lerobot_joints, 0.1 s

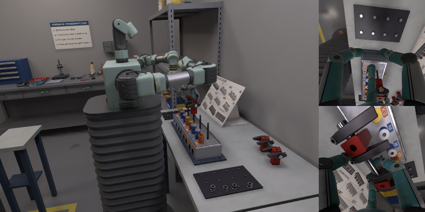R joints 92 -3 -88 96 -132 113 121, 424 113 208, 12 0 -99, -50 86 -6, 59, tips 0 -48 146, 10 7 146, -44 27 146. L joints 91 72 -83 124 -126 119 47, 377 359 224, 0 0 -100, 82 57 0, 41, tips 0 28 146, 25 -14 146, -25 -14 147. Torso joints 454. Base. Camera 34 -1056 625, 15 93 -34, 98 -18 -6
{"right_j1.pos": 92.3, "right_j2.pos": -2.7, "right_j3.pos": -88.0, "right_j4.pos": 96.3, "right_j5.pos": -131.9, "right_j6.pos": 113.2, "right_j7.pos": 121.4, "right_grip.pos": 41, "right_thumb_x.pos": 0.0, "right_thumb_y.pos": -48.0, "right_thumb_z.pos": 146.1, "right_index_x.pos": 10.0, "right_index_y.pos": 6.5, "right_index_z.pos": 146.0, "right_middle_x.pos": -44.2, "right_middle_y.pos": 27.1, "right_middle_z.pos": 146.4, "left_j1.pos": 91.3, "left_j2.pos": 72.4, "left_j3.pos": -82.6, "left_j4.pos": 124.3, "left_j5.pos": -125.5, "left_j6.pos": 119.3, "left_j7.pos": 46.7, "left_grip.pos": 29, "left_thumb_x.pos": 0.0, "left_thumb_y.pos": 27.9, "left_thumb_z.pos": 146.1, "left_index_x.pos": 24.6, "left_index_y.pos": -14.5, "left_index_z.pos": 146.2, "left_middle_x.pos": -24.7, "left_middle_y.pos": -14.2, "left_middle_z.pos": 146.7, "t1.pos": 454.4, "forward.pos": 0.0, "left.pos": 0.0, "turn_left.pos": 0.0}

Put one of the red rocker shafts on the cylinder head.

{"right_j1.pos": 89.5, "right_j2.pos": -2.6, "right_j3.pos": -89.9, "right_j4.pos": 96.4, "right_j5.pos": -134.0, "right_j6.pos": 111.4, "right_j7.pos": 122.7, "right_grip.pos": 31, "right_thumb_x.pos": 0.0, "right_thumb_y.pos": -19.0, "right_thumb_z.pos": 138.6, "right_index_x.pos": -18.1, "right_index_y.pos": -10.5, "right_index_z.pos": 123.0, "right_middle_x.pos": -10.2, "right_middle_y.pos": 2.1, "right_middle_z.pos": 134.4, "left_j1.pos": 91.3, "left_j2.pos": 72.4, "left_j3.pos": -82.6, "left_j4.pos": 124.3, "left_j5.pos": -125.5, "left_j6.pos": 119.3, "left_j7.pos": 46.8, "left_grip.pos": 29, "left_thumb_x.pos": 0.0, "left_thumb_y.pos": 27.1, "left_thumb_z.pos": 146.1, "left_index_x.pos": 24.2, "left_index_y.pos": -14.3, "left_index_z.pos": 146.1, "left_middle_x.pos": -24.7, "left_middle_y.pos": -14.1, "left_middle_z.pos": 146.8, "t1.pos": 454.6, "forward.pos": 0.0, "left.pos": 0.0, "turn_left.pos": 0.0}
